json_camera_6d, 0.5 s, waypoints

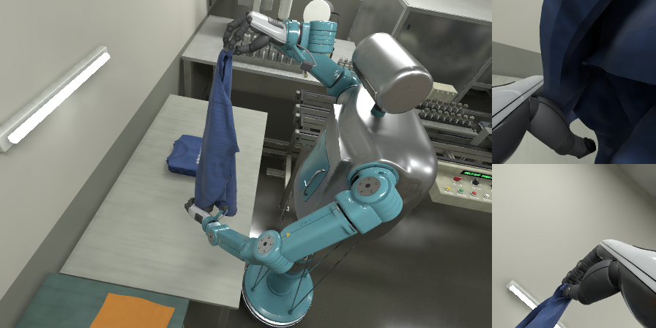R -41 -279 653, -84 37 40, -54 -56 -62, 0, tips 12 37 125, 22 48 125, 5 51 124. L -187 163 1154, 5 -31 95, 99 17 0, 62, tips 15 -8 124, 21 -84 125, 4 -86 125. Base. Camera 1219, 13 -67 -73
{"right": {"position": [-0.041, -0.279, 0.653], "rotation": [0.009, 0.738, -0.674, -0.543, -0.563, -0.624], "gripper": 0.000, "thumb": [0.012, 0.037, 0.125], "index": [0.022, 0.048, 0.125], "middle": [0.005, 0.051, 0.124]}, "left": {"position": [-0.187, 0.163, 1.154], "rotation": [0.163, -0.936, -0.311, 0.985, 0.170, 0.005], "gripper": 0.062, "thumb": [0.015, -0.008, 0.124], "index": [0.021, -0.084, 0.125], "middle": [0.004, -0.086, 0.125]}, "base": [0.000, 0.000, 0.000]}

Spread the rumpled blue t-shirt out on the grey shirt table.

{"right": {"position": [-0.040, -0.279, 0.652], "rotation": [0.009, 0.739, -0.674, -0.542, -0.563, -0.624], "gripper": 0.000, "thumb": [0.019, 0.068, 0.110], "index": [0.018, 0.029, 0.115], "middle": [0.005, 0.043, 0.120]}, "left": {"position": [-0.185, 0.156, 1.148], "rotation": [0.164, -0.936, -0.312, 0.985, 0.171, 0.005], "gripper": 0.045, "thumb": [0.015, -0.016, 0.124], "index": [0.021, -0.075, 0.125], "middle": [0.004, -0.076, 0.125]}, "base": [0.000, 0.000, 0.000]}
